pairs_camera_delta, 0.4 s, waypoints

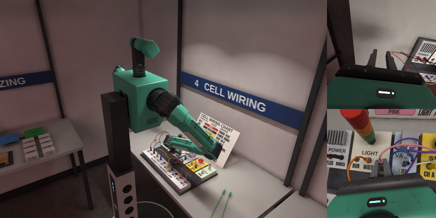R 122 344 1710, 39 55 74, 75 27 -60, 12. L -59 60 2028, 1 91 42, 55 34 -76, 27. Base. Camera 1089, -1 -91 -42

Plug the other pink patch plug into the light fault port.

R: position x=+1 y=+8 z=+3 rotation rx=-0.5 ry=-0.3 rz=+0.5 grip=+15 | L: position x=+0 y=+0 z=+0 | base forward=+0 left=+0 turn_left=+0.0
